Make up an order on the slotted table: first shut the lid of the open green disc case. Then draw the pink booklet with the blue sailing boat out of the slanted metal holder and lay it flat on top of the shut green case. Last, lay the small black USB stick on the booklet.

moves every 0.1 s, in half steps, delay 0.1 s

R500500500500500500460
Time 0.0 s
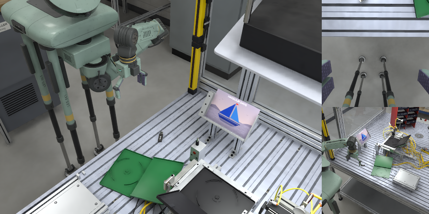C542 R466686488500600500432500427120e492660567

R512502498499500506460
R532504495497498512460
R555508489493496521460
R572512481490492529460
R575516469485488530460
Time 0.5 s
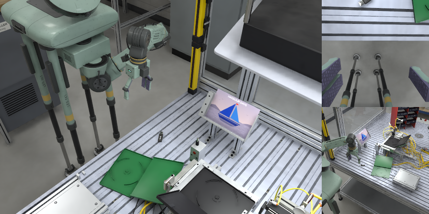C542 R476687485486599495435487425091e497668568

R573520457480484526460e525556503
R563524447475480520460e519550505
R555526444474478516460e518550506
R547530440472476512460e516552510
R541534439471474508460e512552516
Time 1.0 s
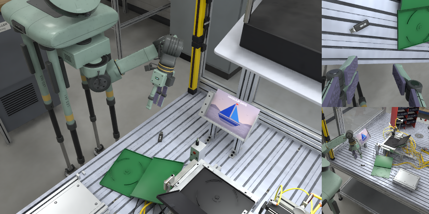C542 R492694472470591471453459421045e502682568

R536536439468474505460e509552518
R531536440468474502464
R528536439467476501500
R527538440467476501500
R530542438466476499500
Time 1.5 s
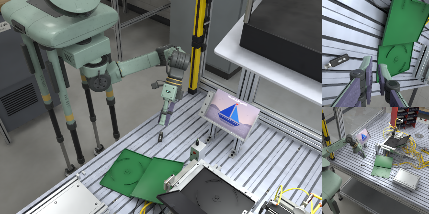C542 R501704456477578442472437427000e505697572

R531544437468476498500e502560512
R533546438466478496500e498558514
R531548442466480496500
R532550447466482496500
R531550450465482495500
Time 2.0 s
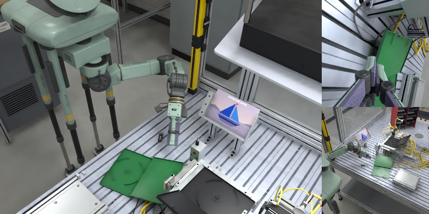C542 R510717440492557418483419445000e505714574

R526544456469484494500
R518532468476490496500e493546501
R509518480486494498500e496528501
hold
hold
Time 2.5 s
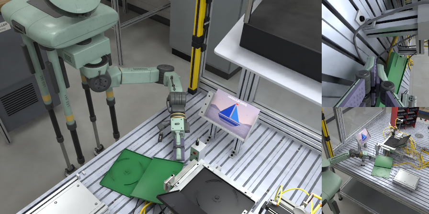C542 R515725432500542409485410458000e503726574

R500498500499500498500
R500500500
hold
R501502489502500499500
R503506472503502495500
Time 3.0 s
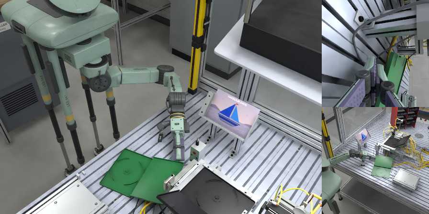C542 R515724432501542409484411458000e503726573

R504510456505504493500
R504512453505504493500
R503504465504504492500
R499492480504504492500
R493474495503504490500e507468492
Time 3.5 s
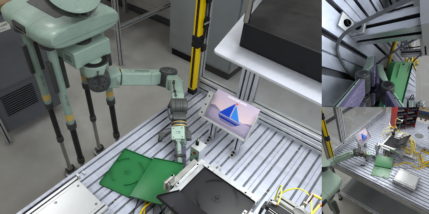C542 R515726423500546411477413456000e507724564

R490458503503506488500
R485448507503510485500
R479444509504514482500
R472448510504516479500e502462499
R465452510504516479500e501458502
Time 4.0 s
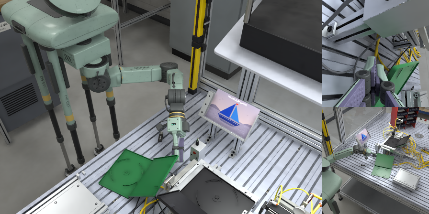C542 R511714424499548413462419456000e508715563

R459460510504514476500
R456468512505514478500
R454468513505516478500
R453474515504516479500
R452480517504516479500e496472508
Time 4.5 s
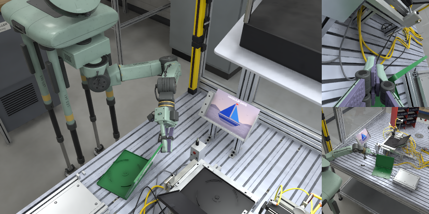C542 R500704427497553415439431459000e508705563

R452486520505516478500
R449490523504516476500
R452494523505516478500
R452498520505516478500
R451500519505516478500e495476504
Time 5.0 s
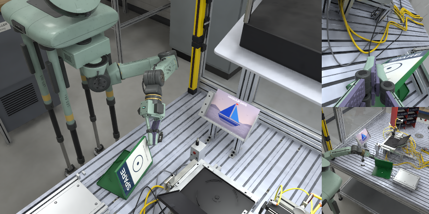C542 R487701433497557418421448467000e507699566

R447506511505518478500e496472498
R443514505506518475500
R438522496507520474500
R437526489509520475500
R440534486509518475500
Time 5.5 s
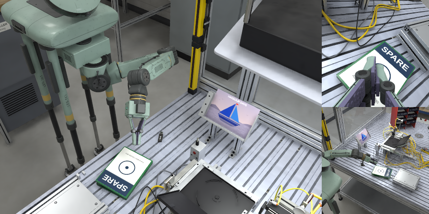C542 R472705434497562422407469479000e506692564

R444542488506518475500e499472463
R451546490507518477500e499474467
R464546493507516479500
R475544497506514482500
R484542500504512486500
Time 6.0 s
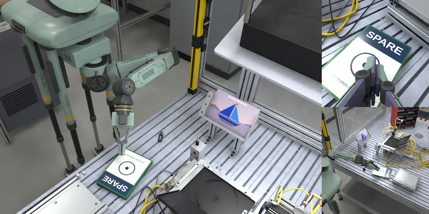C542 R459717431499568427400492494000e507685553

R491542502504510489500
R496538501505506491500
R497526500502504493500e499496493
hold
hold
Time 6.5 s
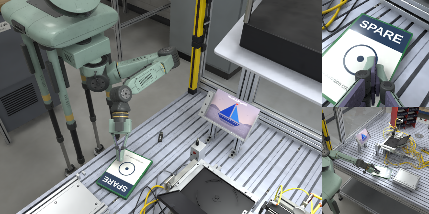C542 R457724431500569428400500499000e507686551

R500506500503500500526
R504490502503502498500
R512472506504506492500
R527466514504510482500
R539474523505514471500
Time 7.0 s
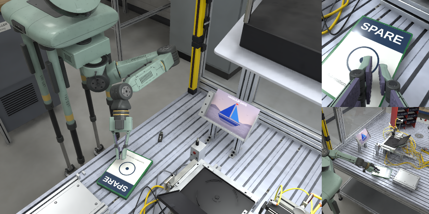C542 R459720432502571429400505503014e506684552

R543480525504516466500e486476537
R543480525504518466500e486480537
R544478526507518467500e486482537
R547476527507518467500e486484537
R545476528505518465500
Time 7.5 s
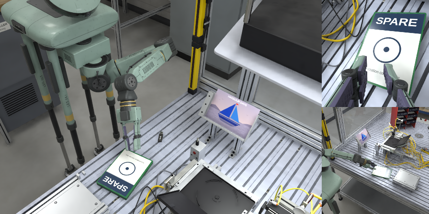C542 R470714439512572432408534519026e503679561

R546474530505518465500
R548474531505518465500
R548472531507516467500
R549470533507516467500e481494543
R549470533507516467500e481496543
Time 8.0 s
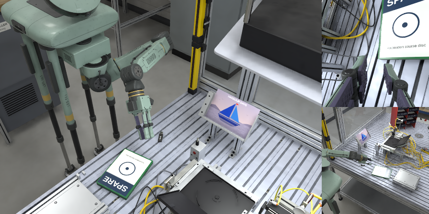C542 R483707447524570432427558535026e499677572

R552468533505518465500e481502543
R553468532505518465500
R553466532507516467500
R552466533507516467500
R553462535508518465500e481508538
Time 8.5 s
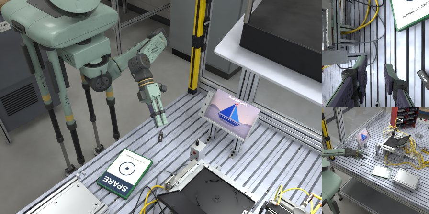C542 R498697457535564431458576550026e494679585

R554460536508516465500e480506536
R555458533507516467500e482510532
R555458531507516467500e487516528
R558456531507516464500e487516528
R556458535507516464500e486516527
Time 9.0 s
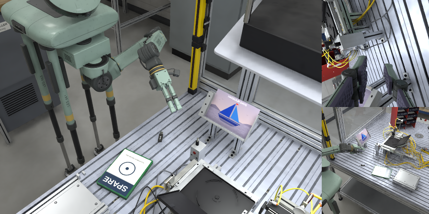C542 R512687465542557430488580559026e490682593

R556460535508516465500e488522527
R556460535507516467500e490524523
R557460536505516465500e491526520
R558458538507516464500e492526519
R559460535507516464500e496526514
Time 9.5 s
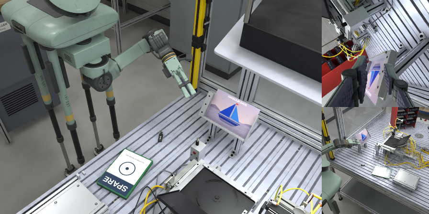C542 R527676475548548426523574563026e487688599

R560464534508516465500e499528511
R560466534508514465500e501526507
R553468532505514468500e499526508
R541474526504512473500
R528482519504508482500
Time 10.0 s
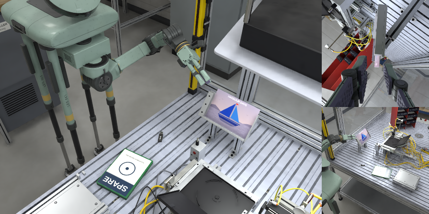C542 R542666484550537422554557562026e487696602

R513492507503504490500
R504498502
hold
hold
R510504487499500498491
R519510472
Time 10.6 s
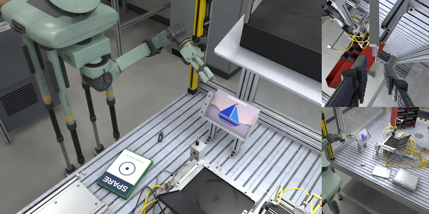C542 R544665485551535421558554561026e488697601

R525516464
R527518463498498501500e519496475
R525518464e517496476
R522516467500500500500e517498476
R518514471
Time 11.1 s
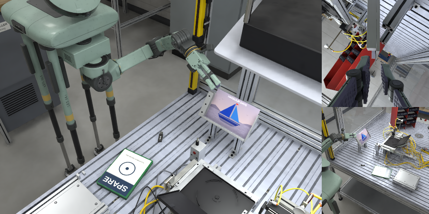C542 R551669476551535421557555561017e493697595

R514510476
R507506487
hold
hold
hold
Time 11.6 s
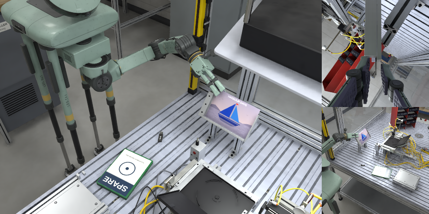C542 R554671472551535421557555561017e495697592

R500500500500500500483
hold
hold
hold
hold
hold
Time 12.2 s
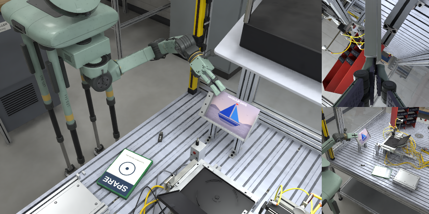C542 R554671472551535421557555561001e495697592

hold
hold
R501498502
R505484503
R507466505
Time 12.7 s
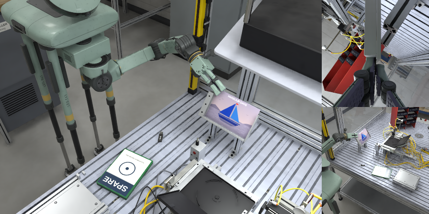C542 R554670472551535421557555561001e495697592

R501452502
R496446498e498460488
R491452492
R488464489
R493482491
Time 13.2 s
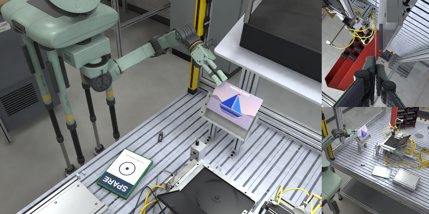C542 R553659471550535421557554561001e495689589

hold
R501498502
hold
R497500500
R476500499493504501500
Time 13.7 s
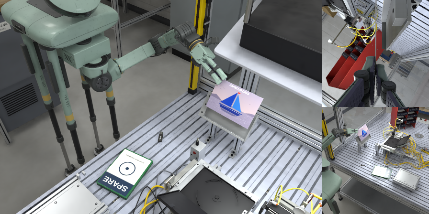C542 R553657471551535421557555561001e495688588

R452500497485508504500
R427500494478512507500
R407502492473516511500e491548527
R398510487472518512500
R398518484474520516500
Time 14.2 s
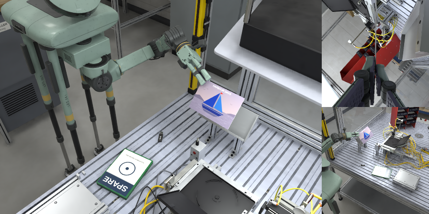C542 R535658469541523412559567545001e494696593

R397530480475522520500e499570508
R399540478477524523500
R405550476484522525500e498564501
R409560472490522529500e501560492
R415570470495522529500e501558489
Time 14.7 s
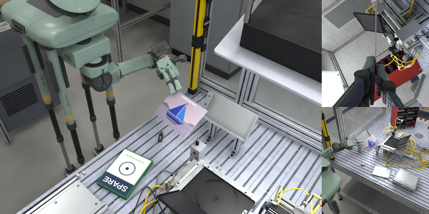C542 R509668464521511403550584520001e493714596

R424576468498522530500e502560486
R431584465501522530500e501554482
R437584463505520529500
R437588463508520529500
R443588466512518528500
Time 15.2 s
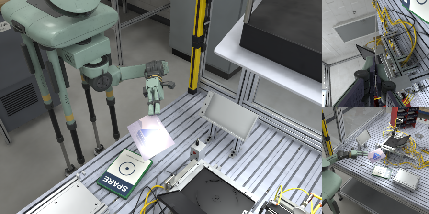C542 R490689455499513401528595513001e493729592

R445592467512518528500e501540476
R450586469513516526500
R459576474512514521500
R469566481510510515500
R483552488505506509500
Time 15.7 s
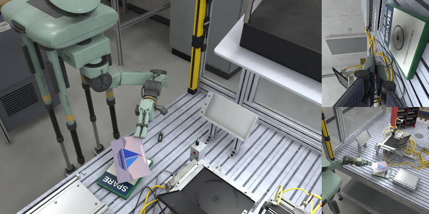C542 R476713446480521404507598521001e493742584

R492538496e488518504
R500520500e492506506
hold
hold
R500500500
R500500500500500500514
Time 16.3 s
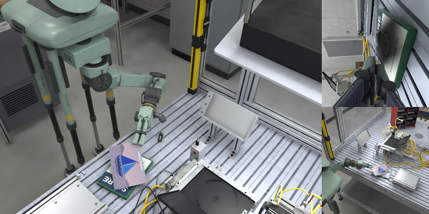C542 R475718446479522405506598521001e491745585

R500500500500500500509
hold
hold
R500502500
R501514502506500501500
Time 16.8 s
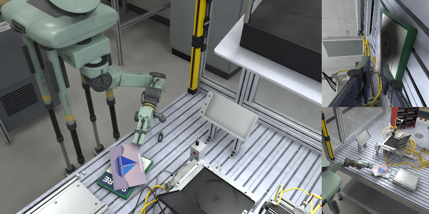C542 R475718446479522405506598521015e491745585

R500526503512500498500
R501532504513500497500
R501532504513500497500
R503530508512500496500
R504524515509500498500
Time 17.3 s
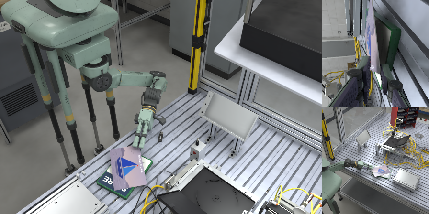C542 R476725447479531407507595531015e492743586

R509514534
R513502551503500500500e468502546
R511484550502500499500
R505474535
R501480517
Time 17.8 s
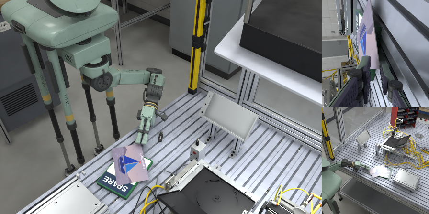C542 R478726456480534408508594534015e486743594

hold
hold
hold
R501514494
R498526488
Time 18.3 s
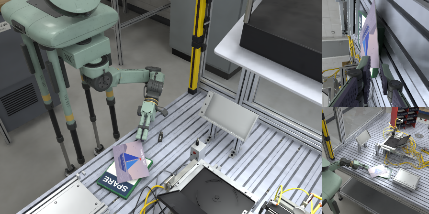C542 R478724458479535409508594534015e486743595

R494522477
R490508467e523490477
R489500463e529482472
R488500466e526486472
R492500473
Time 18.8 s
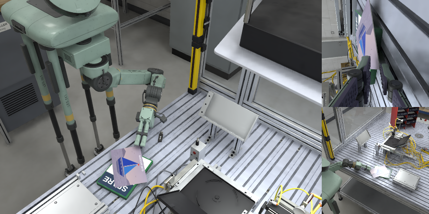C542 R476728451479535409508594534015e489742590

R494500487
R502498512
R508496532
R510484538
R506474531
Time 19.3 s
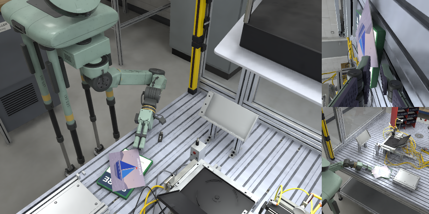C542 R476727451480535409508594534015e490742590

R502482516
R501494504
hold
hold
R507496502505494503530
R514492504511488507500
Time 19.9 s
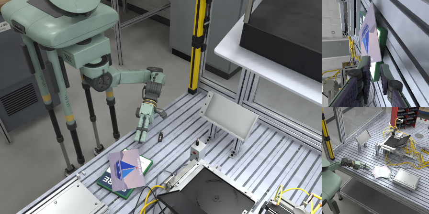C542 R477724455479535409508594534015e488741593

R518488506516482510500e517442512
R521486507518478513500e519428508
R522486508522474515500
R522488508522474515500
R521488507522474515500
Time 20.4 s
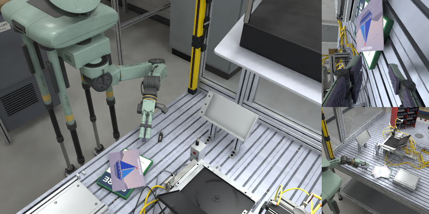C542 R481721457491547412492588547045e492726594

R519488505522472515500
R518490506522472515500
R519492508521474514500
R519494508521472514500e506424485
R518494506521472514500e505426481
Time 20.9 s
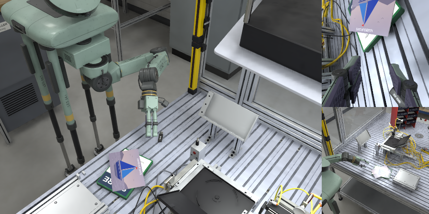C542 R487718459504563423467574559045e496707591

R515494506521472514500e504430476
R513496507521474514500e502434470
R515496506521474514500e500434472
R514498504521472514500e501440466
R514498504523472513500e501442463
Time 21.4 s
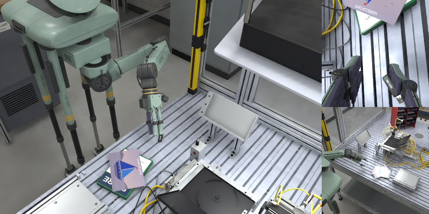C542 R491717461512578439443556560045e497688585

R511498504523472513500e500446462
R509498505521472514500e503460459
R509500505521472514500e512484454
R509500505521474514500e517496451
R509500505521472514500e519502447
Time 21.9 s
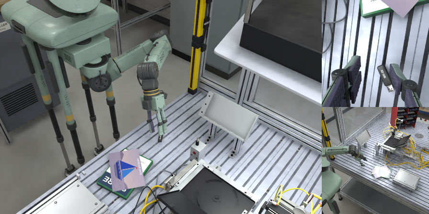C542 R494716462515590459422536551045e498677575

R508498504523472513500e514492450
R507498505523472513500e513496449
R507498505521472514500e513502449
R508498504521474514500e508496455
R508498504521474514500e500482459
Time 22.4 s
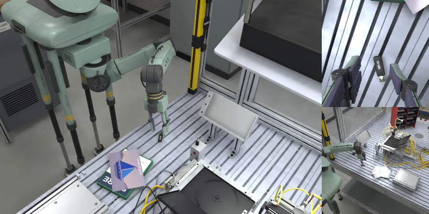C542 R496716463510598482407516534045e503677561

R507498505520476512500
R505498503516480510500
R504498502512486508500
hold
R501500502503498500500
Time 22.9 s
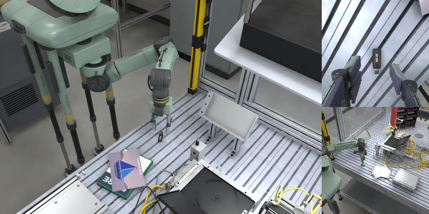C542 R497715464501600499401501517045e503674553

hold
R500500500
R500502500500500500488
R498518501
R498536501
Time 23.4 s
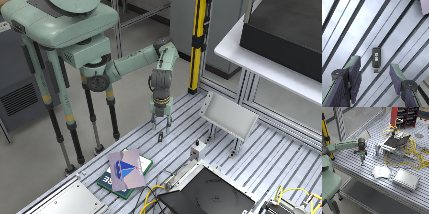C542 R497716465500600500401500516044e503674552

R498548501e506518508
R497548500e505516506
R498540501e505516506
R500532500e505514503
R500518500
